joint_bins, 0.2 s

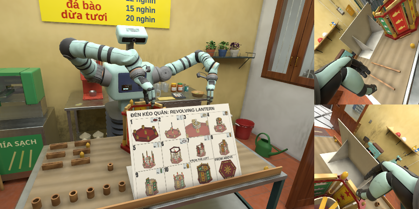R joints 121 54 -99 97 -110 63 -128, 551 -56 260, 4 13 -99, 99 15 6, 18, tips 12 18 104, 13 61 105, 5 36 62. L joints 25 116 -21 118 131 -50 4, 410 367 192, 0 0 -100, -87 50 0, 29, tips 12 -19 104, 17 -60 106, 3 -60 105. Torso joints 300. Base. Camera 1237 -321 510, -87 38 -33, 39 92 3

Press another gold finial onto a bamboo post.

134 135 121 137 118 141 148 56 128 128 128 128 128 128 128 128 128 128 128 128 128 128 128 128 92 128 128 128 128 128 128 128 128 128 128 128 128 128
